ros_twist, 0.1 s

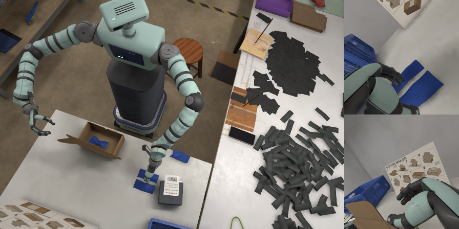R 619 -180 998, -3 97 -24, 100 3 -1, 31, tips 13 17 104, 18 61 105, 4 61 105. L 640 314 792, 0 0 -100, -100 0 0, 53, tips 13 -7 104, 18 -72 105, 3 -72 105. Base. Camera 819 379 1992, -42 -4 -91, -30 95 10

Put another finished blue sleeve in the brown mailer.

right_twist: {linear: {x: 0.000, y: 0.000, z: 0.000}, angular: {x: 0.00, y: 0.00, z: 0.00}}
right_gripper: {position: 0.031}
right_thumb: {thumb_x: 0.000, thumb_y: 0.000, thumb_z: 0.000}
right_index: {index_x: 0.000, index_y: 0.000, index_z: 0.000}
right_middle: {middle_x: 0.000, middle_y: 0.000, middle_z: 0.000}
left_twist: {linear: {x: 0.001, y: -0.008, z: -0.065}, angular: {x: 0.00, y: 0.00, z: 0.00}}
left_gripper: {position: 0.053}
left_thumb: {thumb_x: 0.000, thumb_y: 0.000, thumb_z: 0.000}
left_index: {index_x: 0.000, index_y: 0.000, index_z: 0.000}
left_middle: {middle_x: 0.000, middle_y: 0.000, middle_z: 0.000}
cmd_vel: {linear: {x: 0.000, y: 0.000}, angular: {z: 0.00}}
